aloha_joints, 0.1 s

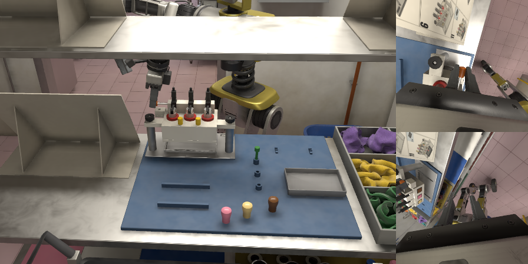R joints 117 76 -109 116 -58 77 44, 364 -242 1055, -2 47 -88, -13 -88 -46, 36. L joints 112 18 -106 94 -73 71 21, 452 3 1042, 11 -14 -98, -78 -62 0, 14. Torso joints 429. Base. Camera 1169 859 1637, -62 -57 -54, -67 74 -2
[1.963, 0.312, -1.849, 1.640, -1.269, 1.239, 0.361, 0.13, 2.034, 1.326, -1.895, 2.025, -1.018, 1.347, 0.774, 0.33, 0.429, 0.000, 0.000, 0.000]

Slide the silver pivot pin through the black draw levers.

[1.970, 0.337, -1.851, 1.679, -1.271, 1.237, 0.376, 0.00, 2.034, 1.327, -1.895, 2.026, -1.018, 1.348, 0.775, 0.33, 0.429, 0.000, 0.000, 0.000]
